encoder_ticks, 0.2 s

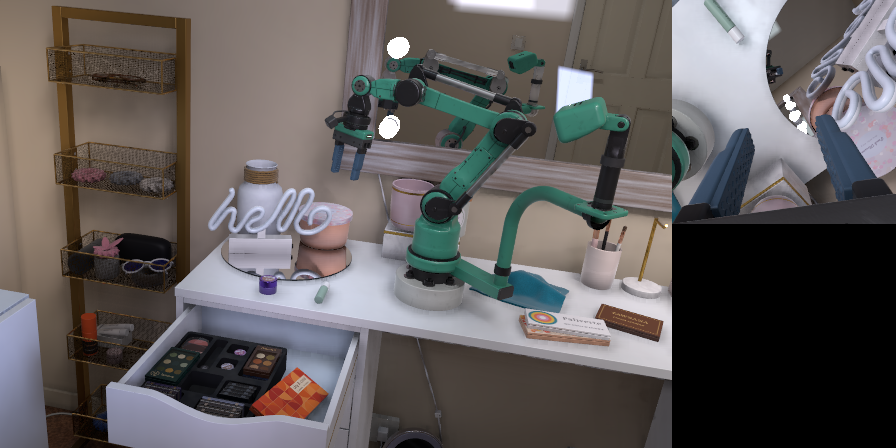R joints 59 -32 79 3 84 103, 115 -175 985, 10 -7 -99, 29 -95 9, 42. Camera 869 862 1324, -55 -77 -34, -83 56 8
2722,1682,2944,2082,3000,3225,42

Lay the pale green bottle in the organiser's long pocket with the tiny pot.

2649,1651,2952,2068,2976,3148,39
